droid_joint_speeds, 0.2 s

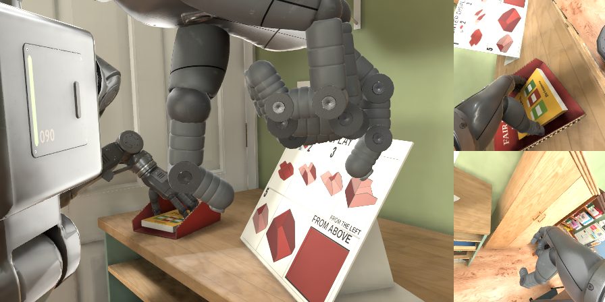R joints 87 94 -67 132 80 -64 32, 375 -344 1154, 18 2 -98, 97 17 18, 40, tips 15 9 115, 15 85 116, 6 44 75, -10 40 66, -22 39 60. L joints -37 8 78 120 74 -88 -85, 77 536 885, 13 32 -94, -89 45 3, 96, tips 15 8 124, 21 -111 121, 5 -110 123, -12 -106 122, -28 -105 102. Torso joints 357. Base. Camera 372 -576 1202, -13 98 -13, 99 13 -3

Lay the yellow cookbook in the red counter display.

[0.00, 0.00, 0.00, 0.00, 0.00, 0.00, 0.00, 0.59, 0.000, 0.000, 0.000, 0.000, 0.000, 0.000, 0.000, 0.000, 0.000, 0.000, 0.000, 0.000, 0.000, 0.000, 0.000, 0.01, -0.03, -0.04, -0.04, -0.03, 0.04, -0.05, 0.08, 0.000, 0.000, 0.000, 0.000, 0.000, 0.000, 0.000, 0.000, 0.000, 0.000, 0.000, 0.000, 0.000, 0.000, 0.000, 0.000, 0.000, 0.000, 0.00]
